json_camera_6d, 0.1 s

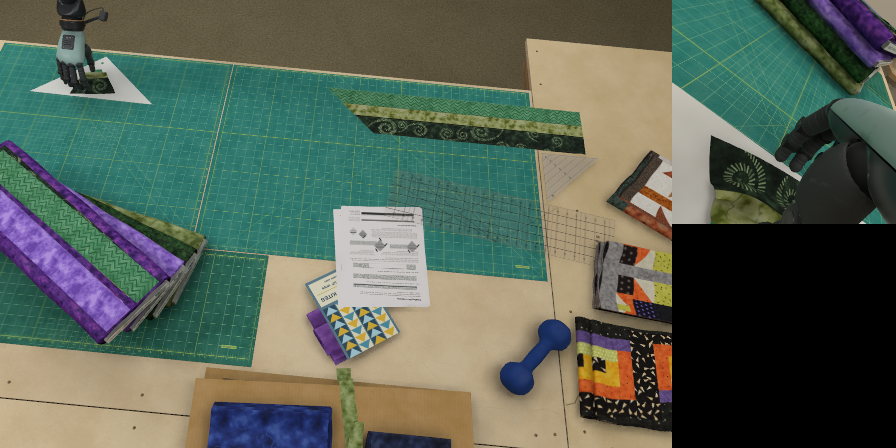R -722 -429 1618, -5 49 87, -8 87 -49, 55, tips 15 11 124, 24 82 126, 5 82 125, -14 82 122, -35 82 110. Base. Camera 1296, 4 -47 -88
{"arm": {"position": [-0.722, -0.429, 1.618], "rotation": [0.995, 0.096, 0.001, -0.084, 0.868, -0.490], "gripper": 0.055, "thumb": [0.015, 0.011, 0.124], "index": [0.024, 0.082, 0.126], "middle": [0.005, 0.082, 0.125], "ring": [-0.014, 0.082, 0.122], "little": [-0.035, 0.082, 0.110]}, "base": [0.000, 0.000, 0.000]}

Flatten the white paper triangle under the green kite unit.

{"arm": {"position": [-0.721, -0.435, 1.621], "rotation": [0.995, 0.098, 0.005, -0.084, 0.873, -0.480], "gripper": 0.055, "thumb": [0.015, 0.012, 0.125], "index": [0.023, 0.083, 0.126], "middle": [0.005, 0.082, 0.125], "ring": [-0.014, 0.082, 0.122], "little": [-0.035, 0.082, 0.110]}, "base": [0.000, 0.000, 0.000]}
